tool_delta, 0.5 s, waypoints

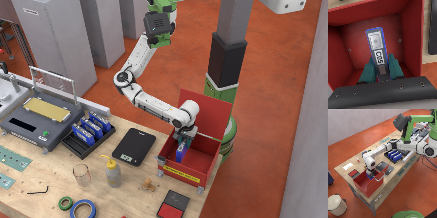R 98 1128 843, -4 100 -6, -90 0 43, 31. Camera 1271, 0 72 69, 100 0 0

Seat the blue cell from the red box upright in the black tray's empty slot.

R507500402500500500484
